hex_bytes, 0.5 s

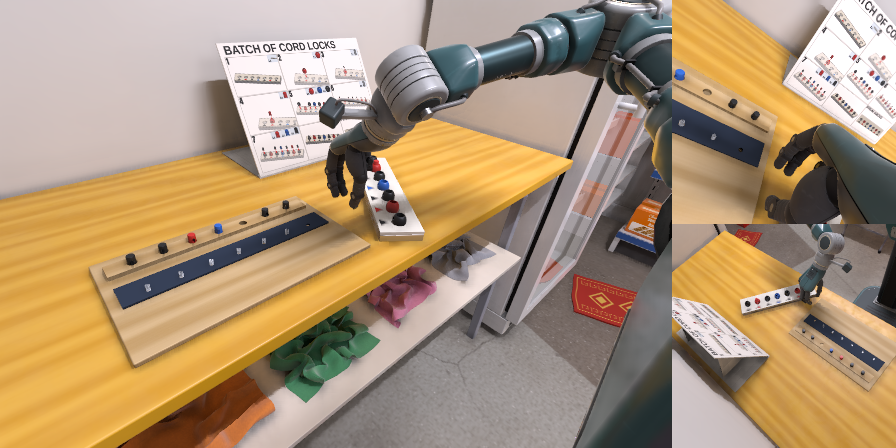R 31 287 549, 0 100 0, -51 0 86, 30, tips 16 24 125, 24 69 125, 6 69 126, -10 40 66, -21 39 60. Base. Camera 367, 2 53 84, 100 -4 0

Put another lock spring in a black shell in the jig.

C309C68D87F5807500B0A800800800800800800800800800800800800800800800800800800
